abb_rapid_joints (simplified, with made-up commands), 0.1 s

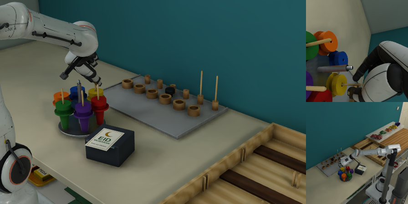R joints -16 -10 125 47 37 -131, 554 236 161, 58 0 -82, 8 100 5, 6, tips 21 47 177, 22 86 178, 9 63 103, -14 57 93, -30 55 84. Torso joints 422. Base. Camera -350 -895 779, 66 61 -44, 68 -73 0
MoveAbsJ [-16.0,-9.9,124.7,47.0,36.7,-131.1], v10, fine, tool0;
g_MoveTo 6.3;
Set_thumb [21.1,46.7,176.8];
Set_index [22.3,85.7,177.8];
Set_middle [8.5,62.9,103.0];
Set_ring [-13.7,56.9,93.3];
Set_little [-30.3,55.3,84.1];
Set_torso [421.5];
Set_base [0.0,0.0,0.0];

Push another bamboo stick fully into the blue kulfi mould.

MoveAbsJ [-15.8,-10.3,123.8,45.2,37.6,-129.6], v80, fine, tool0;
Set_thumb [21.2,46.8,176.8];
Set_index [22.2,84.7,178.0];
Set_middle [8.6,62.4,104.5];
Set_little [-30.0,55.3,84.3];
